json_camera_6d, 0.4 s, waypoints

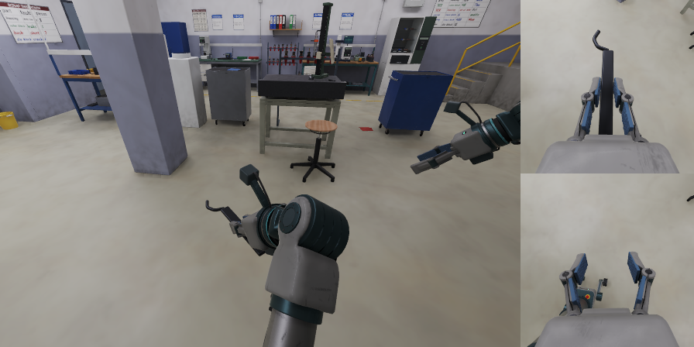R 429 -28 582, -50 39 77, 68 -38 63, 68. L -37 107 458, -46 18 87, 81 -32 50, 21. Base. Camera 1459, 0 -84 -54
{"right": {"position": [0.429, -0.028, 0.582], "rotation": [-0.542, -0.837, 0.079, 0.678, -0.380, 0.629], "gripper": 0.068}, "left": {"position": [-0.037, 0.107, 0.458], "rotation": [-0.368, -0.930, -0.005, 0.805, -0.321, 0.498], "gripper": 0.021}, "base": [0.000, 0.000, 0.000]}

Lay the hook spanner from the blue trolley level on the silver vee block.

{"right": {"position": [0.430, -0.028, 0.581], "rotation": [-0.541, -0.837, 0.078, 0.679, -0.380, 0.629], "gripper": 0.068}, "left": {"position": [-0.036, 0.106, 0.457], "rotation": [-0.367, -0.930, -0.008, 0.806, -0.322, 0.498], "gripper": 0.000}, "base": [0.067, -0.099, -0.039]}
